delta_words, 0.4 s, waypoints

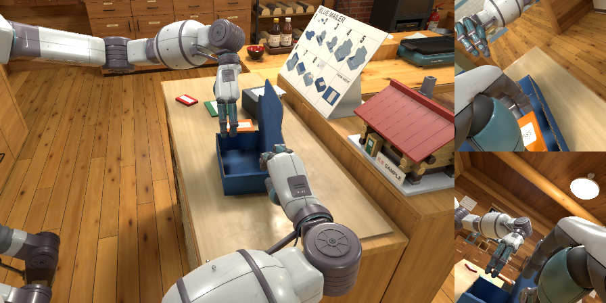R 88 442 548, -14 57 81, -9 -82 56, 14, tips 21 41 153, 30 75 155, 6 76 155. L -10 486 838, 0 100 -1, -13 1 99, 62, tips 22 -17 153, 30 -99 155, 5 -100 155. Base. Camera 1388, 0 57 82, 100 1 0

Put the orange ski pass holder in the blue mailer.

R right 0 close 1t500500500i500500500m501501500 L right 20 down 18 near 75 tipaway 0 close 15t501480497i499513499m500507499 B500500500
